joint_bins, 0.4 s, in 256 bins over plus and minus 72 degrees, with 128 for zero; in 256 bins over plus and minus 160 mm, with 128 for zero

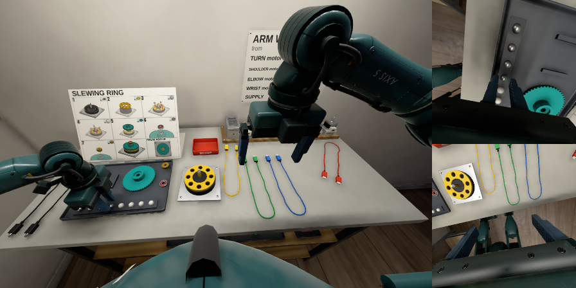R joints 94 39 -66 124 -71 110 -92, 327 -133 255, 0 0 -100, 0 -100 0, 110. L joints 65 76 -78 122 -102 82 -42, 358 325 40, 0 0 -100, 100 4 0, 23. Torso joints 412. Base. Camera 113 -5 488, 75 -4 -66, -6 -100 0

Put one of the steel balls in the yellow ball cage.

130 127 129 127 130 129 128 255 127 128 127 128 127 127 128 53 121 128 128 128
